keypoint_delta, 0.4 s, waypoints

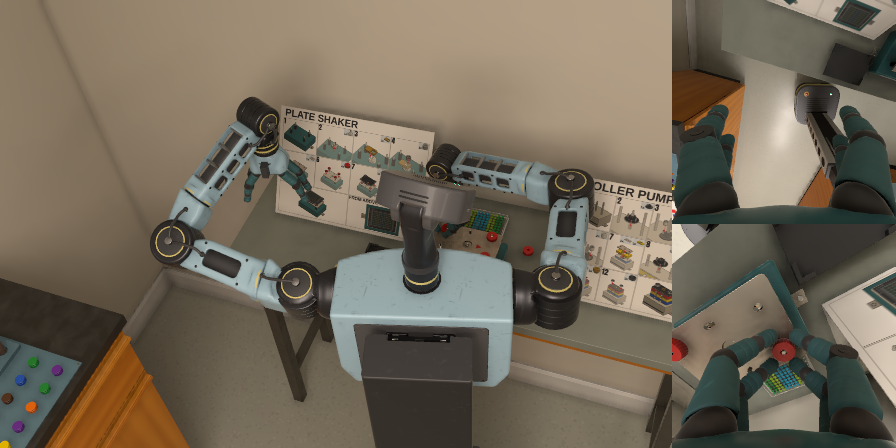R 85 1534 1318, 0 100 0, -64 0 77, 11, tips 19 -14 131, 19 13 131, -19 13 131, -19 -14 131. L -293 1294 1254, 0 100 0, 99 0 -12, 112, tips 19 66 131, 19 -66 131, -19 -66 131, -19 66 131. Base. Camera 1638, -9 75 66, 99 12 0

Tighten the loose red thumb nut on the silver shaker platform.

R499500500500499505502499495t500502500i500497500m500498500r500503500 L500500500 B500500500
